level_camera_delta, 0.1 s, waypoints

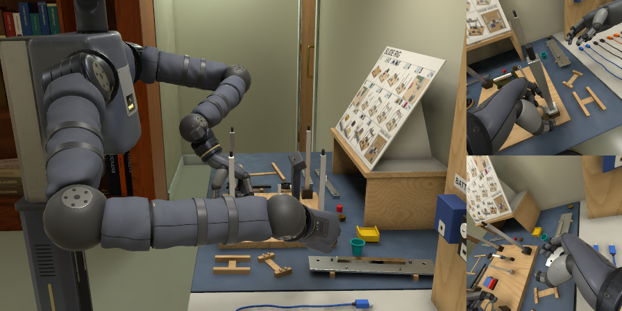R 143 419 842, -17 47 87, 97 24 6, 36, tips 15 22 124, 24 72 125, 6 73 125, -10 40 66, -21 39 60. L -12 457 1011, -5 92 -39, -100 -5 1, 35, tips 15 -12 124, 15 -81 125, 7 -44 74, -10 -40 66, -21 -39 60. Base. Camera 1362, -1 30 95, 100 2 0

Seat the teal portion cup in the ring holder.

R500500500500500500499t500500500i500499501m500499500r500501499l500500500 L495434513500500499499t500500500i500500500m500500500r500500500l501500500 B500500500
